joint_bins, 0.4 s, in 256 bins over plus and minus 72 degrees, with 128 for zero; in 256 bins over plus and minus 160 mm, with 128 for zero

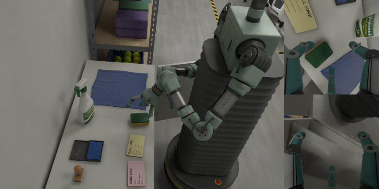R joints 10 -2 -27 94 50 -131 -14, 378 -59 754, 0 0 -100, 0 100 0, 142, tips 0 -82 147, 71 41 147, -71 41 147. L joints 29 29 -36 120 151 127 6, 520 217 957, 55 10 -83, 82 14 56, 102, tips 0 59 147, 51 -30 147, -51 -30 147. Torso joints 481. Camera 522 1120 1929, -1 -72 -69, -100 -4 6

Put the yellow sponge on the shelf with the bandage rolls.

128 128 128 128 128 128 128 255 128 128 128 128 128 128 128 128 128 125 125 129 124 127 122 129 184 128 128 128 128 128 128 128 128 128 128
